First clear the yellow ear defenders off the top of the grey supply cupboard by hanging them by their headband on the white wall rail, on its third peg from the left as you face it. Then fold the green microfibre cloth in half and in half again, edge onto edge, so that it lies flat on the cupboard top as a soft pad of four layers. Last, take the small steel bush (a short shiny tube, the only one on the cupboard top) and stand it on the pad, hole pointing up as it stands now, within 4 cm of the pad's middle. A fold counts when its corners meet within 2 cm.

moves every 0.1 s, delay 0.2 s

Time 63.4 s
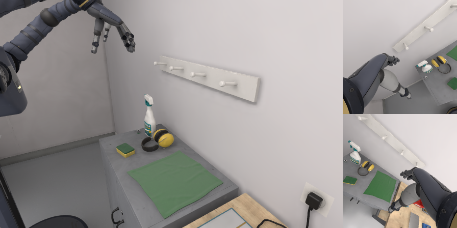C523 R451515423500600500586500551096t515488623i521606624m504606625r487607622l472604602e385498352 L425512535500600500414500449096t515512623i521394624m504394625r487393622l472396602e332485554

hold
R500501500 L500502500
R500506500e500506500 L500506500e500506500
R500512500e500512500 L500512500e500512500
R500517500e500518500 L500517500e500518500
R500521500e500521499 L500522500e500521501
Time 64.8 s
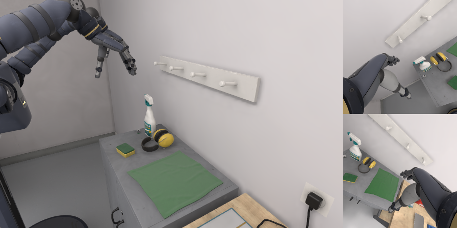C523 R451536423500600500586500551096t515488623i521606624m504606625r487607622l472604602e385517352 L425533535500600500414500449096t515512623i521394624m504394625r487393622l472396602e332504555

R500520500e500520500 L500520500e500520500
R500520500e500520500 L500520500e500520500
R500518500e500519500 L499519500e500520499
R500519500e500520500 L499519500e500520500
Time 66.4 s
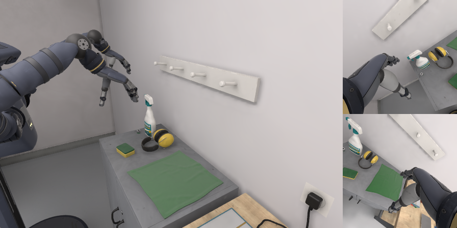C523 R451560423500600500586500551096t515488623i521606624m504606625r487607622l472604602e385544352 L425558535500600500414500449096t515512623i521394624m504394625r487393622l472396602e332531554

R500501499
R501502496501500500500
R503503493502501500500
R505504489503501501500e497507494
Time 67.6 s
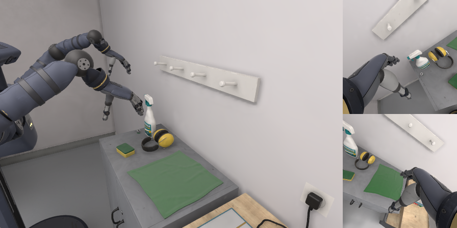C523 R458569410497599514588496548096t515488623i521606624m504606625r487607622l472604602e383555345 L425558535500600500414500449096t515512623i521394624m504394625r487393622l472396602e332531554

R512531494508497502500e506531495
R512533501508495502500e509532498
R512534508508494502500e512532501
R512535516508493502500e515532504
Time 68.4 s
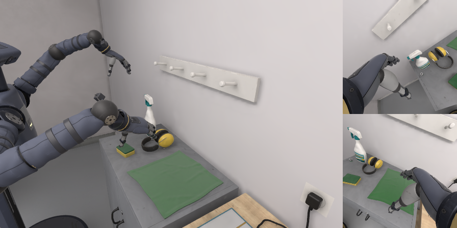C523 R467596415487592537580488559096t515488623i521606624m504606625r487607622l472604602e390582343 L425558535500600500414500449096t515512623i521394624m504394625r487393622l472396602e332531554

R504523552503486497500e526514523
R502517556502486496500e527507526
R499513557500486495500e527502528
R497510557499486493500e526500530
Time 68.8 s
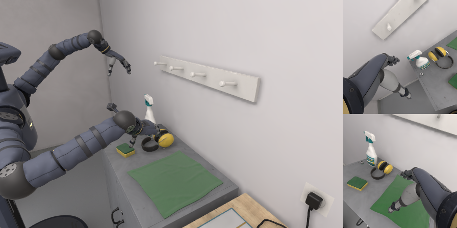C523 R470606436482590539566482572096t515488623i521606624m504606625r487607622l472604602e401591352 L425558535500600500414500449096t515512623i521394624m504394625r487393622l472396602e332531554

R495507555498486492500e524495530
R493504552497486491500e522490530
R493501548496487490500e520484529
R493500544495488490500e518480528
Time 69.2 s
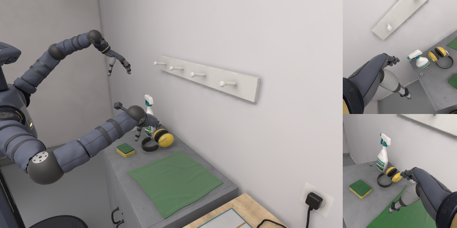C523 R468611459483593533548478585096t515488623i521606624m504606625r487607622l472604602e412590365 L425558535500600500414500449096t515512623i521394624m504394625r487393622l472396602e332530554

R493498539494489490500e514479527 Le499500500
R494497534494490489500e511477525
R495496529494491489500e508477522
R497495524494492490500e506480520
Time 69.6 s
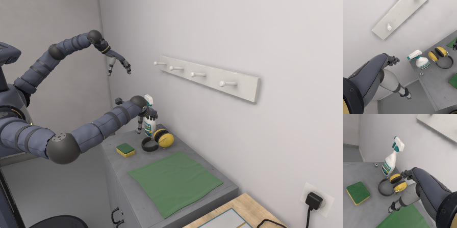C523 R466610477492597523528480594096t515488623i521606624m504606625r487607622l472604602e419583377 L425558535500600500414500449096t515512623i521394624m504394625r487393622l472396602e332531554

R498495519495493490500e504480517
R499496515495494491500e502480515
R500495512495495492500e501480514
R500496509496496493500e500484510
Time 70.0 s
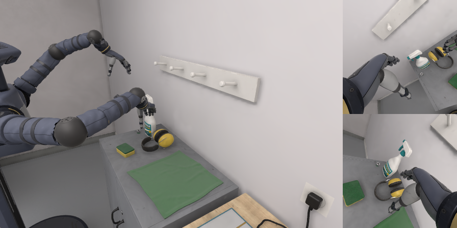C523 R465609486505599515515485598096t515488623i521606624m504606625r487607622l472604602e422573386 L425558535500600500414500449096t515512623i521394624m504394625r487393622l472396602e332530554

R501496506497497494500e500488508
R501497504497498496500e500493506
R501498503498499497500e500495504
hold
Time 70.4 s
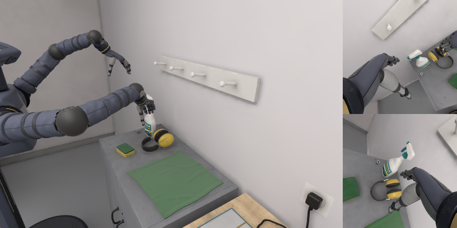C523 R466607490514599510508489599096t515488623i521606624m504606625r487607622l472604602e423567391 L425558535500600500414500449096t515512623i521394624m504394625r487393622l472396602e332531554

hold
R499499500
hold
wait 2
R500509500t500505501i500496501m500495500r500495500l500497502
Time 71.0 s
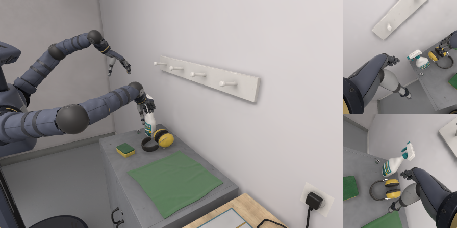C523 R466607490515598508507490599096t515488623i521606624m504606625r487607622l472604602e423565392 L425558535500600500414500449096t515512623i521394624m504394625r487393622l472396602e332530554

R501518499t500512501i500488501m500488500r500488500l500491505
R501524499t500512501i500487501m500488500r500488500
R501525499t500513500i500489500m500488500r500488500l501491504
R500526499t500512500i500489500m500488500r500488500l501490503e501508499
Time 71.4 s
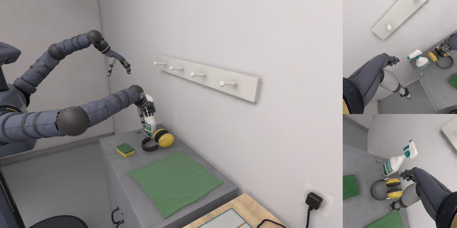C523 R466612490515598508507491599086t515496624i521596626m504598625r488598622l472599605e423567392 L425558535500600500414500449096t515512623i521394624m504394625r487393622l472396602e332530554

R500526499t500512500i500489500m500488500r500488500l501490502e501508499
R500525499t500506500i500489500m500488500r500489500l500493501e501509499
R500525499t500504500i500496500m500495500r500495500l500495500e501509499
R501525499t500503500i500496500m500496500r500496500l500495500
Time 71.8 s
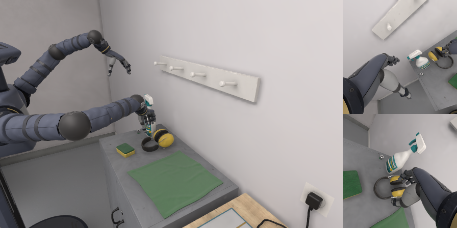C523 R466623490515599508507491599057t515511624i521582626m504583625r488583622l473586609e424571392 L425558535500600500414500449096t515512623i521394624m504394625r487393622l472396602e332531554

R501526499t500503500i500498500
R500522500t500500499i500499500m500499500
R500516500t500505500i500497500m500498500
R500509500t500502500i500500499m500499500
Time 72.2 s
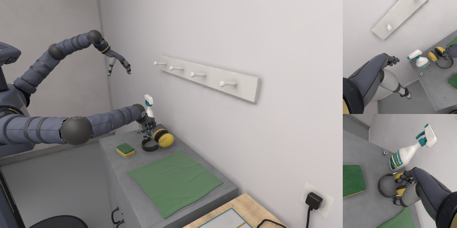C523 R467634489515598508507491599048t515514624i521577626m504578625r488578622l473580609e424575392 L425558535500600500414500449096t515512623i521394624m504394625r487393622l472396602e332530554

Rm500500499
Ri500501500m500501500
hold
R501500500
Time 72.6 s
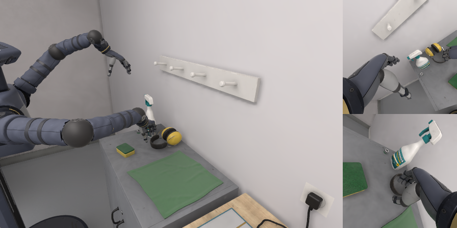C523 R467637489515598508507490599045t515517624i521577625m504577625r488578622l473580609e424577392 L425558535500600500414500449096t515512623i521394624m504394625r487393622l472396602e332531554

R508500504
R516501508
R521501511
R522501512500499500500
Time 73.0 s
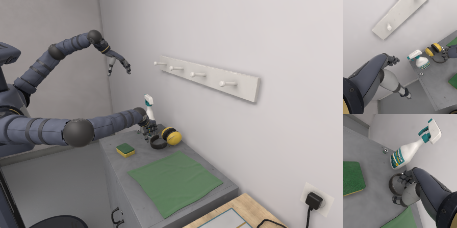C523 R469637490515598508507490599046t515517624i521577625m504578625r488578622l473580609e425578393 L425558535500600500414500449096t515512623i521394624m504394625r487393622l472396602e332531554

R519501511e504505522
R515500508e503503518
R509499504e501502509
Re500501502
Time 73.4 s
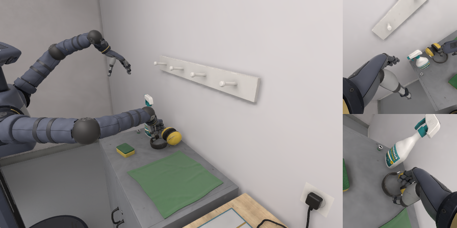C523 R478637495515599508506491599046t515517624i521577625m504578625r488578622l473580609e427581402 L425558536500600500414500449096t515512623i521394624m504394625r487393622l472396602e332531554

hold
hold
R500510500t500505500i500495500m500495500r500495500l500495500
R501520499500499500500
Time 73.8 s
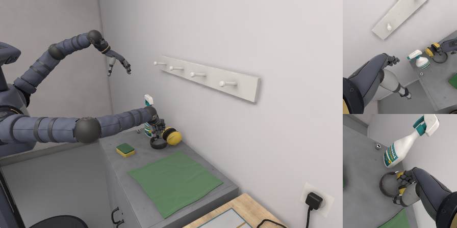C523 R479637496515598509506490599046t515517624i521577625m504578625r488578622l473580609e427581404 L425558535500600500414500449096t515512623i521394624m504394625r487393622l472396602e332530554

R501526499i500495500m500495500r500495500l500496500
R501525499t500504500i500495500m500495500r500495500l500495500
R500526499i500495500m500495500r500495500e500510503
R500525499t500504500i500495500m500495500r500495500l500495500
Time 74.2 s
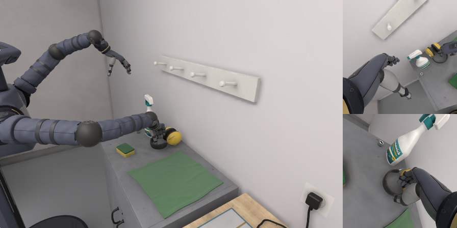C523 R479646495515599509505491599036t515521624i521572625m504572625r488572622l473575609e427585405 L425558535500600500414500449096t515512623i521394624m504394625r487393622l472396602e332530554

R500521500t500504500i500495500m500495500r500495500l500495500
R499517500t500504500i500495500m500495500r500495500l500495500
R500510500t500504500i500495500m500495500r500495500l500495500
Rt500504500i500495500m500495500r500495500l500495500
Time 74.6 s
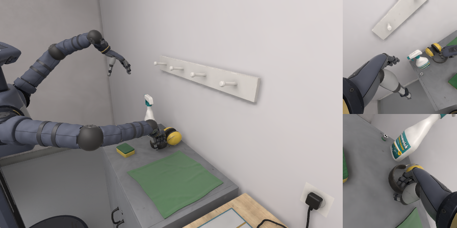C523 R480655495515599509505491599025t515526624i521565625m504566625r488566622l473569609e427590406 L425558535500600500414500449096t515512623i521394624m504394625r487393622l472396602e332530554

Rt500504500i500495500m500495500r500495500l500495500
Rt500505500i500494500m500495500r500494500l500495500
Rt500505500i500494500m500495500r500494500l500495500
Rt499500500i500494500m500495500r500494500l500500499
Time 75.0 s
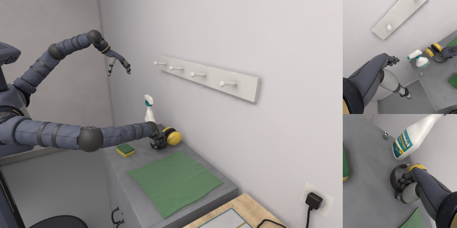C523 R480657495515598509505490599015t515530624i521559626m504559625r488559622l472563609e427592407 L425558535500600500414500449096t515512623i521394624m504394625r487393622l472396602e332530554

Ri500494500m500495500r500495500l500501500
Rt500503499i500497499m500499500r500495500l500499500
Rt501517495i499492496m500498498r500496500l500499500
Rt503529490i499487494m500496497l500498500
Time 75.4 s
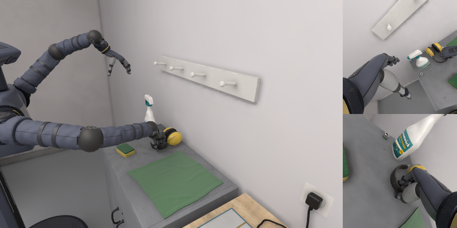C523 R480657495515598509505490599010t515529625i521554627m504553626r488552622l472562609e427592407 L425558535500600500414500449096t515512623i521394624m504394625r487393622l472396602e332530554

Rt504536485i499483491m500493496r501495497l500498499
Rt504533486i499481491r501493497
Ri497479490
Rt502532486r501494497
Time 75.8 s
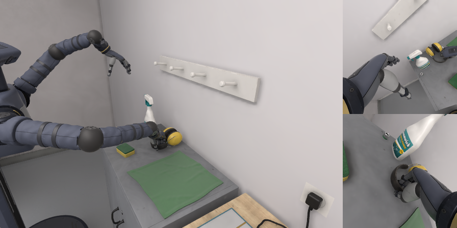C523 R480657495515598509505490599005t516533624i524555626m504551624r487551622l473560609e427592407 L425558535500600500414500449096t515512623i521394624m504394625r487393622l472396602e332530554

R499498500
R496490498i499478490
R493479495
R490467492
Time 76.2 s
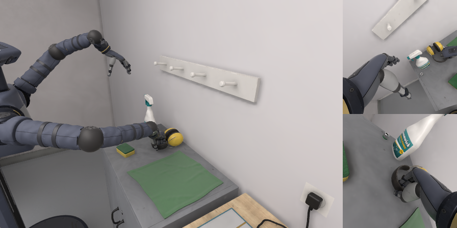C523 R479657495515599509505491599005t517534624i521556626m504551624r488549622l472559608e427592407 L425558535500600500414500449096t515512623i521394624m504394625r487393622l472396602e332530554

R488459490501500500500e498475479 Le499500500
R489458489503503502500e496476477
R491461490506506503500t500531486m501493496r502491496e495483476
R493469491509510505500e494490475
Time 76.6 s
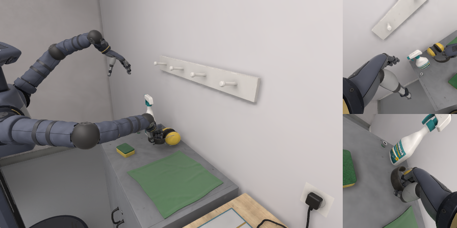C523 R475643492514599509506490599005t517534624i523556626m503552624r487552623l472559608e426584400 L425558535500600500414500449096t515512623i521394624m504394625r487393622l472396602e332530554

R496474492512512506500e493493475
R497478492512513506500
R497478493512514506500t499530487l501500500
R497477493513514506500
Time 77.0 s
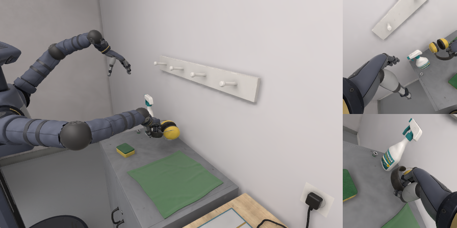C523 R472630488509598520522478595005t517534624i523556626m504552624r488552623l472559608e424578390 L425558535500600500414500449096t515512623i521394624m504394625r487393622l472396602e332530554

R497478492513514506500
R498478492512513506500
R499478492512513506500
R499478492512513506500e491488485
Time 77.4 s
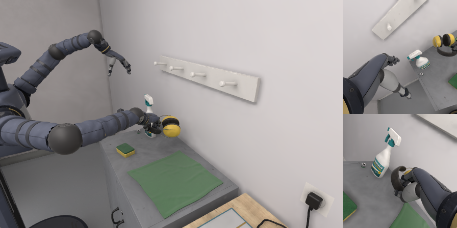C523 R471621486505593536543465583005t517534624i523556626m504552624r488551623l473559608e420576380 L425558535500600500414500449096t515512623i521394624m504394625r487393622l472396602e332530554

R499478492512513506500
R499478492512514506500t498530487i497477489m501493496l499501500
R499478492512514506500
R500478492512513506500
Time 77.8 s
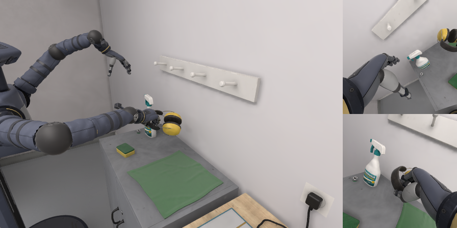C523 R471612483505586551562458566005t517534624i523556626m504552624r488551623l473559608e417572374 L425558535500600500414500449096t515512623i521394624m504394625r487393622l472396602e332531554

R501479492512513507500t497530487r500495497
R501479492512514507500
R502479491512514506500i500476489r500498499
R502478491512514506500
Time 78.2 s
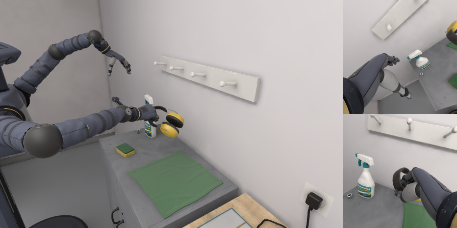C523 R471603480507577564578456545004t518534624i519557626m504551624r488547621l472560608e413570368 L425558535500600500414500449096t515512623i521394624m504394625r487393622l472396602e332531554

R502478492512514506500
R502479492512514506500t495530487r501496498
R503479492512514506500
R503479493511514506500
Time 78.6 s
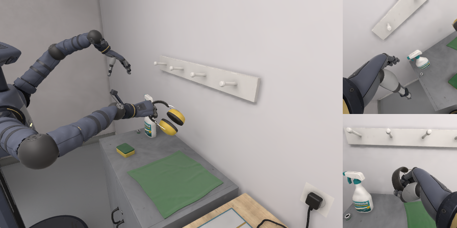C523 R473594477515566574589458520005t518534624i522556627m504551624r488549622l472560608e411576363 L425558535500600500414500449096t515512623i521394624m504394625r487393622l472396602e332531554

R503479494511514505500
R503479494511514505500e501496502
R504479494511515505500
R505479495510515505500
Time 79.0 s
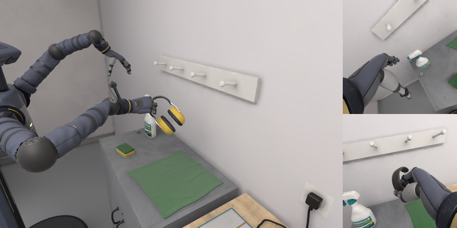C523 R475585474525554580594466494005t518534624i522556627m504551624r488549621l472560608e410578362 L425558535500600500414500449096t515512623i521394624m504394625r487393622l472396602e332531554

R505480496510515505500
R506480497511514505500t494530487
R507480497511514505500
R508480497510515505500
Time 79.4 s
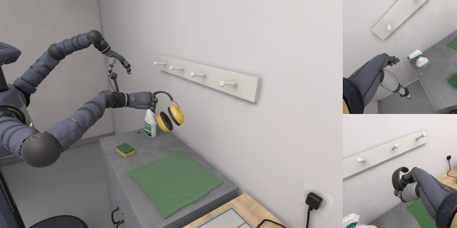C523 R477576472539544581592477469005t518534624i522556627m504551624r488549621l472560608e412576365 L425558535500600500414500449096t515512623i521394624m504394625r487393622l472396602e332530554

R509480498510515505500
R510481499510515505500e509488519
R510481500511515505500
R511482501511515505500
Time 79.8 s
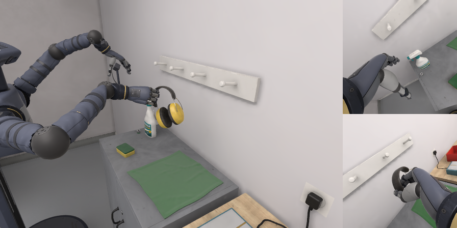C523 R482567471552535578584491447005t517534624i522556627m504551624r488549621l472560608e415573371 L425558535500600500414500449096t515512623i521394624m504394625r487393622l472396602e332530554

R513483502510514506500t493530487r500497498
R514483503510514506500
R514484503510515505500
R514484504511515505500
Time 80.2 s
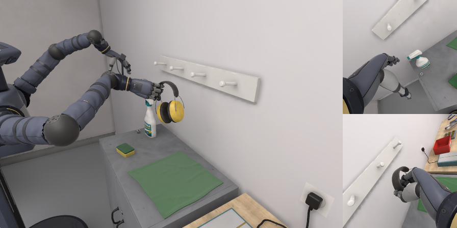C523 R488560471565529570571509430005t517534624i522556627m504551624r488549621l472560608e419569380 L425558535500600500414500449096t515512623i521394624m504394625r487393622l472396602e332530554

R515485505511515505500
R516486505510515505500e505487533
R517488506510515505500e503486534
R516489506510514505500
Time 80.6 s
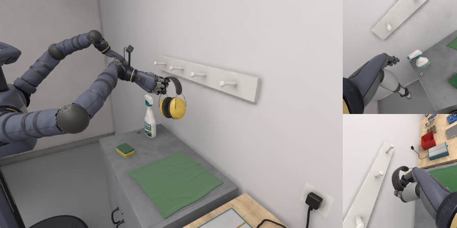C523 R495553472577524559553526419005t516534624i522556626m504551624r487549621l472560608e423565393 L425558535500600500414500449096t515512623i521394624m504394625r487393622l472396602e332530554

R514489506508511505500
R515488505505507503500
R516488504
R511492502
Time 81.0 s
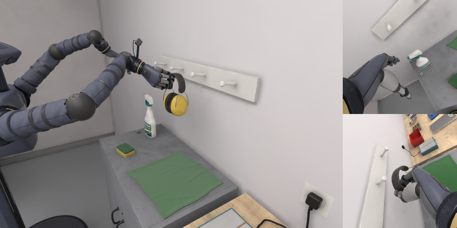C523 R502549474585524547535541416005t516534624i522556626m504551624r487550621l472560608e424560406 L425558536500600500414500449096t515512623i521394624m504394625r487393622l472396602e332531554

hold
hold
hold
hold
